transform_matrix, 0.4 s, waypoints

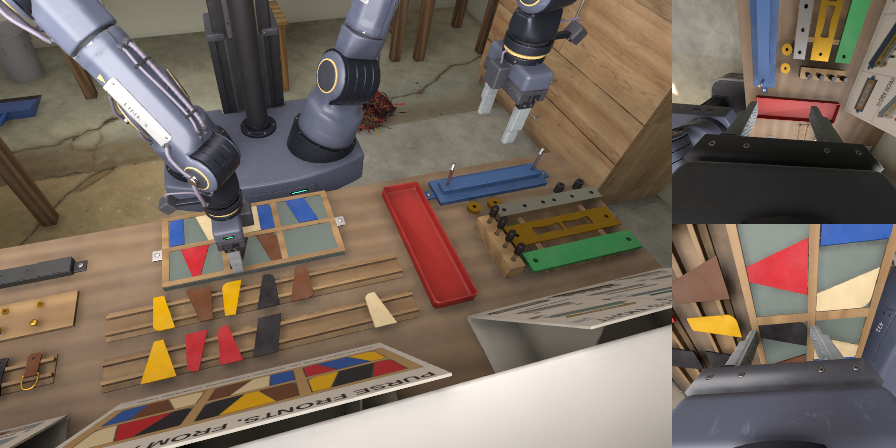R 341 -97 16, 0 0 -100, -100 0 0, 75. L 339 391 232, 0 0 -100, 100 0 0, 75. Camera 847 -46 674, -61 18 -77, 26 97 2
right matrix: -0.001 -1.000 -0.001 0.341 -1.000 0.001 0.004 -0.097 -0.004 0.001 -1.000 0.016; gripper: 0.075
left matrix: 0.001 1.000 -0.001 0.339 1.000 -0.001 0.000 0.391 0.000 -0.001 -1.000 0.232; gripper: 0.075

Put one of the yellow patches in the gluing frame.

right matrix: -0.001 -1.000 0.000 0.344 -1.000 0.001 0.005 -0.100 -0.005 0.000 -1.000 0.035
